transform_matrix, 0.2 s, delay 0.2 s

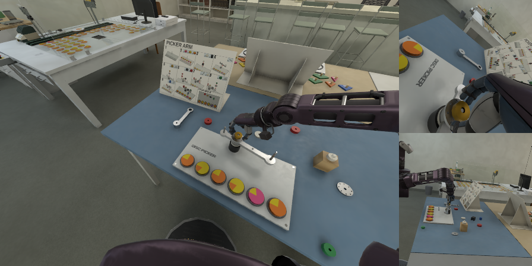R 470 -75 106, 0 0 -100, 53 85 -1, 35, tips 12 15 104, 20 63 105, 5 63 105, -8 34 55, -18 33 50. Base. Camera 126 13 512, 62 12 -78, 19 -98 0
matrix: -0.845 0.534 -0.005 0.470 0.534 0.845 -0.003 -0.075 0.002 -0.005 -1.000 0.106; gripper: 0.035; thumb: 0.012 0.015 0.104; index: 0.020 0.063 0.105; middle: 0.005 0.063 0.105; ring: -0.008 0.034 0.055; little: -0.018 0.033 0.050
base: 0.000 0.000 0.000

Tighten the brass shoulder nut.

matrix: -0.999 -0.038 0.001 0.471 -0.038 0.999 -0.005 -0.076 -0.001 -0.005 -1.000 0.106; gripper: 0.025; thumb: 0.012 0.020 0.104; index: 0.020 0.058 0.105; middle: 0.005 0.058 0.105; little: -0.017 0.033 0.050
